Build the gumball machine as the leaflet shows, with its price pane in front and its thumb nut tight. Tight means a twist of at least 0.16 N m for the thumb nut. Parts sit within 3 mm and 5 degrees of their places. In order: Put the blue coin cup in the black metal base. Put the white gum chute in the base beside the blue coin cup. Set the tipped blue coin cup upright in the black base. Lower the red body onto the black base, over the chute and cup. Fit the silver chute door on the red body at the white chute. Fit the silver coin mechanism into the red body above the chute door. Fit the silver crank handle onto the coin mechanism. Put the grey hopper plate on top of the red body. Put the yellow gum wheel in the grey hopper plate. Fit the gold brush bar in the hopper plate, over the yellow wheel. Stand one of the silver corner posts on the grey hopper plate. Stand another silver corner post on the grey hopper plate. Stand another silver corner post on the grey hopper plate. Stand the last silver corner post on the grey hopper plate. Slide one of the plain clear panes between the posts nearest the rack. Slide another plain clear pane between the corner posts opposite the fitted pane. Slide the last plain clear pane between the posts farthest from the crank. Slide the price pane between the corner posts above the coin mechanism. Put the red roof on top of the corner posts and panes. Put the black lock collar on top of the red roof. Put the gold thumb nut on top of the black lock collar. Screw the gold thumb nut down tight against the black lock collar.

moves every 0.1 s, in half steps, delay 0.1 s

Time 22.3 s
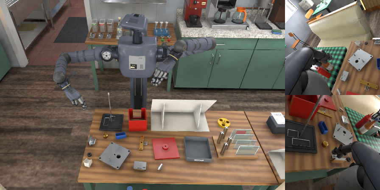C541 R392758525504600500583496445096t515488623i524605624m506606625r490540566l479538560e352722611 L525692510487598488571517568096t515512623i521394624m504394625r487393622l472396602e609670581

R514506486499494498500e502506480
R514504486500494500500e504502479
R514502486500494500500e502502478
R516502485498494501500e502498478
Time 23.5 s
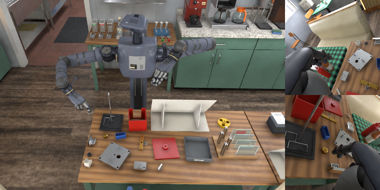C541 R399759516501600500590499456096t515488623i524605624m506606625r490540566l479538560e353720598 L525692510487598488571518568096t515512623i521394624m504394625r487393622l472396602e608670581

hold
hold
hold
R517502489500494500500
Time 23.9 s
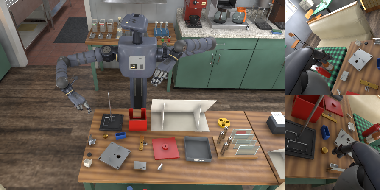C541 R399759516500600500590500456096t515488623i524605624m506606625r490540566l479538560e354720598 L525692510487598488571517568096t515512623i521394624m504394625r487393622l472396602e609670581

R534504475500488500500e513510459
R554508459500480500500
R568512448500476500500
R577520446500474500500
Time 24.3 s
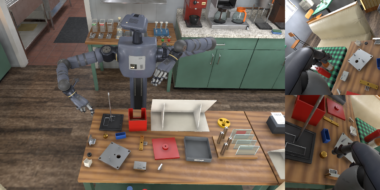C541 R408760509500600500594500467096t515488623i524605624m506606625r490540566l479538560e359725584 L525692510487598488571518568096t515512623i521394624m504394625r487393622l472396602e609670581

R578520450498472501500
R580522459498472501500
R582522468500472500500
R582524475499474498500
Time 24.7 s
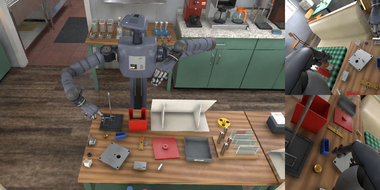C541 R426765499500600500599500488096t515488623i524605624m506606625r490540566l479538560e371730566 L525692510487598488571517568096t515512623i521394624m504394625r487393622l472396602e608670581

R581526479499476498500e553510447
R580534482500478500500
R580538485498478501500
R582544488498478501500
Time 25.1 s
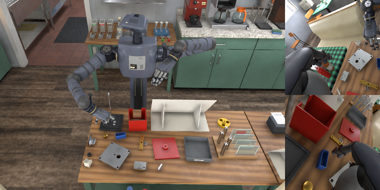C541 R444772494500600501600500507096t515488623i524605624m506606625r490540566l479538560e384733555 L525692510487598488571517568096t515512623i521394624m504394625r487393622l472396602e609670581

R582544488499480498500
R566538493499486498500
R544526501500490500500
R520514502
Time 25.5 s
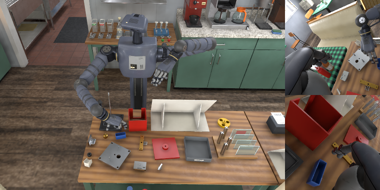C541 R460780492500600500598500520096t515488623i524605624m506606625r490540566l479538560e396737549 L525692510487598488571517568096t515512623i521394624m504394625r487393622l472396602e609670581

R506504501
hold
hold
R501508502500498500500t500504501i500495501m500496500
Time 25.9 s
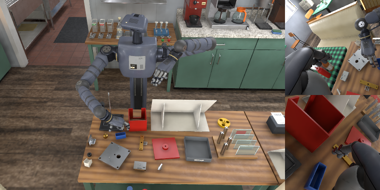C541 R461782492500600500598500521096t515488623i524605624m506606625r490540566l479538560e396738549 L525692510487598488571517568096t515512623i521394624m504394625r487393622l472396602e609670581

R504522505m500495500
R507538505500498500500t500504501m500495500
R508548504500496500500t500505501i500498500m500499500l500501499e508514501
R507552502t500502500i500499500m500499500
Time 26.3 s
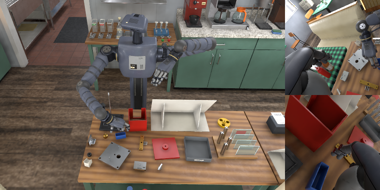C541 R463788493500600500597500523094t515492624i524600625m506601625r490540566l479539560e398741549 L525692510487598488571517568096t515512623i521394624m504394625r487393622l472396602e609670581

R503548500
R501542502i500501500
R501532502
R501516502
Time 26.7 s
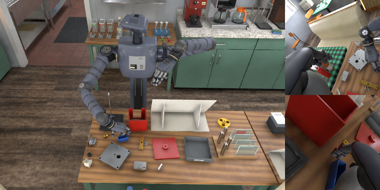C541 R463798493500600501597500524092t515494624i524600625m506601625r490540566l479539559e400744550 L525692510487598488571518568096t515512623i521394624m504394625r487393622l472396602e608670581

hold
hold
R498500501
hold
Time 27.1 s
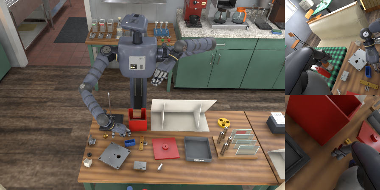C541 R463799493500600500597500524092t515494624i524600625m506601625r490540566l479539559e400745550 L525692510487598488571518568096t515512623i521394624m504394625r487393622l472396602e608670581

hold
R500492500e500490500 L500492500e500492500
R500478500e500476500 L500478500e500478500
R500464500e500464500 L500466500e500464500
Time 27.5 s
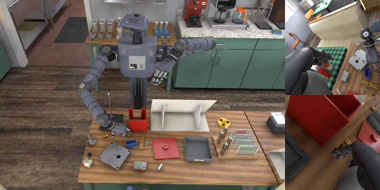C541 R463797493500600500597500524092t515494624i524600625m506601625r490540566l479539559e400742550 L525690510487598488571517568096t515512623i521394624m504394625r487393622l472396602e608668581

R500454500e500458500 L500456503e500458500
R500446500e497454500 L500446503e497454500
R500452500e497456500 L500450500e497456500
R498460501e498460501 L500458500e500460500
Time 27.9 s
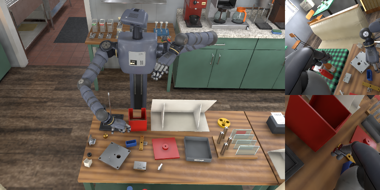C541 R463786493500600500597500524092t515494624i524600625m506601625r490540566l479539559e399732550 L525679510487598488571518568096t515512623i521394624m504394625r487393622l472396602e608658581

R500462500e500460500 L500462500e500460500
R500462500e500460500 L500462500e500460500
R500460500e500462500 L500460500e500460500
R500460500e500462500 L500462500e500462500
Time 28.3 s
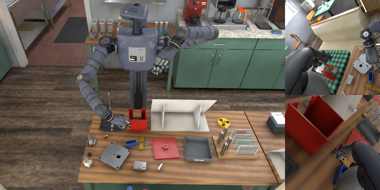C541 R463777493500600500597500524092t515494624i524600625m506601625r490540566l479539559e399724550 L525670510487598488571518568096t515512623i521394624m504394625r487393622l472396602e608649581

R500464500e500462500 L498464501e500464500
R500464500e500464500 L498464501e500464500
R500464500e501466502 L500466500e502464499
R501474502e503466503 L500474500e504466499
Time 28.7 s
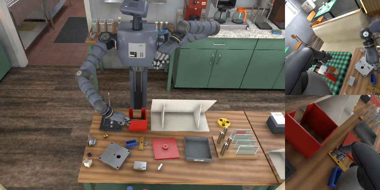C541 R463769493500600500597500524092t515494624i524600625m506601625r490540566l479539559e399716550 L525662510487598488571517568096t515512623i521394624m504394625r487393622l472396602e608641581

R500490500
hold
R500500500
hold
